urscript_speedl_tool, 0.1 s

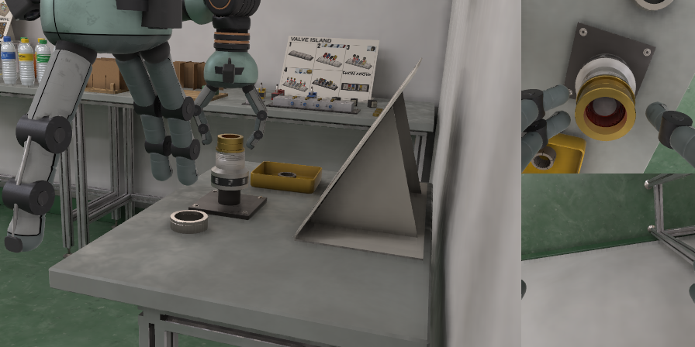R -90 107 340, 0 100 0, 39 0 92, 126, tips 0 -75 146, 12 74 147, -12 74 147. L -46 194 934, 0 100 0, -100 0 5, 59, tips 0 39 145, 12 -38 146, -12 -38 147. Base. Camera 1170, 1 27 96, 100 -4 0

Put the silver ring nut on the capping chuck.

speedl(in_tool([0.000, 0.000, 0.000, 0.00, 0.00, 0.00]), a=5) # right
rq_move(0) # right
set_thumb([0.000, 0.000, 0.000]) # right
set_index([0.000, 0.000, 0.000]) # right
set_middle([0.000, 0.000, 0.000]) # right
speedl(in_tool([0.004, 0.008, -0.080, 0.00, 0.00, -0.26]), a=5) # left
rq_move(125) # left
set_thumb([0.000, 0.037, 0.000]) # left
set_index([0.000, -0.027, 0.000]) # left
set_middle([0.000, -0.025, 0.000]) # left
set_base([0.000, 0.000, 0.00])
